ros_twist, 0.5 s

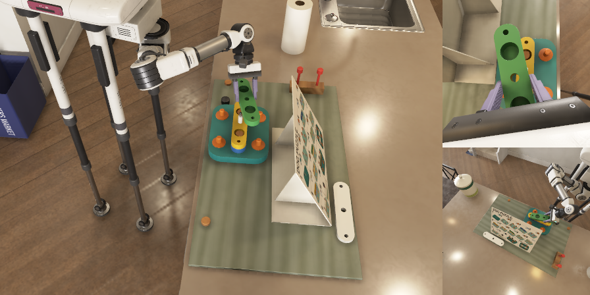R 649 -114 172, 24 -44 -86, -88 -48 0, 54. Base. Camera 929 -1231 1226, -21 62 -76, 95 33 1

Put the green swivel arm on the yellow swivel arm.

twist: {linear: {x: -0.015, y: -0.051, z: -0.015}, angular: {x: 0.01, y: 0.00, z: -0.47}}
gripper: {position: 0.044}
cmd_vel: {linear: {x: 0.000, y: 0.000}, angular: {z: 0.000}}
